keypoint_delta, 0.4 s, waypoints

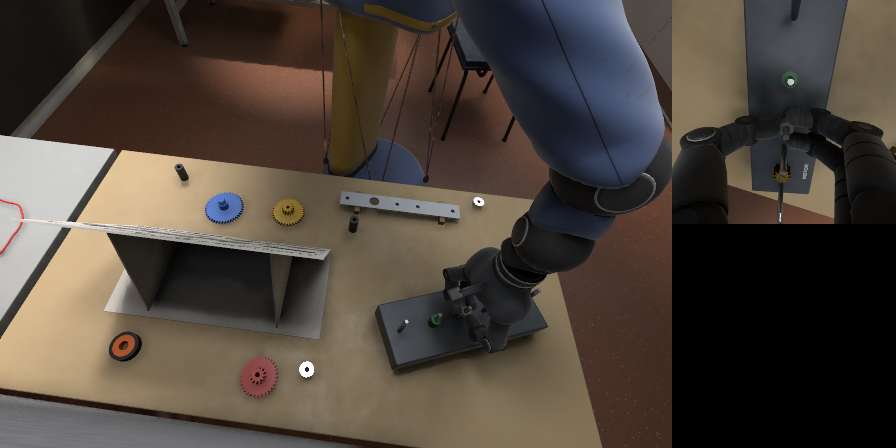R 255 577 180, 0 100 -2, -23 2 97, 5, tips 0 -16 158, 15 11 160, -15 12 160. Base. Camera 1472, 4 85 53, 100 -4 0

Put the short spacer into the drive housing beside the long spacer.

R499511500500500504502500495t500503498i500498499m500499500 B500500501
